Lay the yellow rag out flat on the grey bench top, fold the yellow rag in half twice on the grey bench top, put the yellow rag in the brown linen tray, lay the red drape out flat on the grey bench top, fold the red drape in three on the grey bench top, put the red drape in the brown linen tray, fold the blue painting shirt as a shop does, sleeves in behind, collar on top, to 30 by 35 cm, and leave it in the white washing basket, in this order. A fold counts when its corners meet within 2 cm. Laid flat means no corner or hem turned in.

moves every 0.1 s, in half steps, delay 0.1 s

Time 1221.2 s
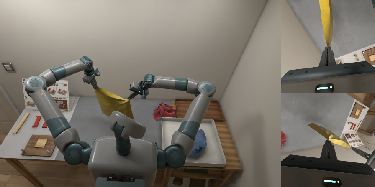C544 R479738482448581528416446497002e596680443 L416741515505599516455517412002e359670436

R450500460530508500500 L503500557508544510500e538510535
R450500463531508496500 L511500556506544511500
R450502463532510491500e419466527 L520500553508544510500
R446502464533510490500 L525498550508544510500
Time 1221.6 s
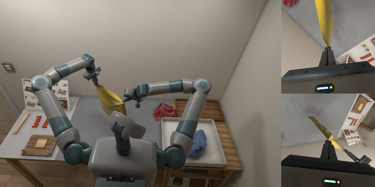C544 R470739476451576544414449492002e587676446 L417741524504598518434516427002e365671441

R443500467533512487500 L529498548508544510500
R442500472532514486500e365462529 L531498547506544511500
R441498479530514484500 L532500545506544511500
R443498486530514482500 L532500540506544511500
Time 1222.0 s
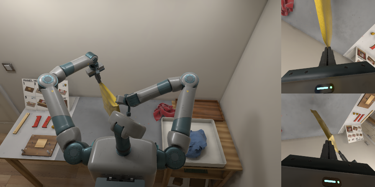C544 R462740472459571558411457490002e573671450 L421741531504598520419514444002e370672445

R443496489529512480500 L533500535508542512500
R443498491526514478500e343466495 L535500529508542512500
R443498491526514475500 L540498528508542512500
R443498491523516472500 L547498526506544511500
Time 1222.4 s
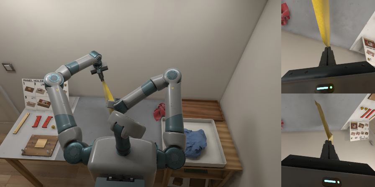C544 R451740471474564572405471491002e541663451 L427741538502597523406510468002e378674451

R439498493523518469500 L549500523506544511500
R439498496522518466500 L551502522505544513500
R440498497521518465500e339492448 L550502519505542513500
R450498495517516469500 L546500512505536510500
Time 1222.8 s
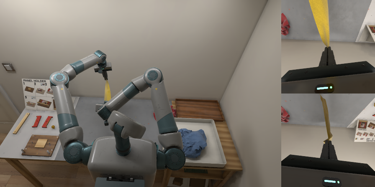C544 R442740471490559580401487497002e521661447 L433742542502597524401505490002e383675454

R464498495513514477500e405516471 L534498507505526507500
R481498494 L523496502503516506500
L513498501
hold
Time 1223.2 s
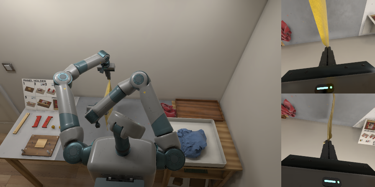C544 R436740470503553584400499504002e503661441 L438742543502597526400501504002e388676456

R503498497501500499500
hold
hold
hold
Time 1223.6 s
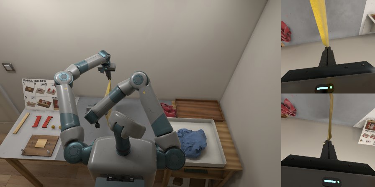C544 R436740471504553585400500504002e502662440 L439742543501597526400500505002e388676456

hold
R501498499
hold
hold
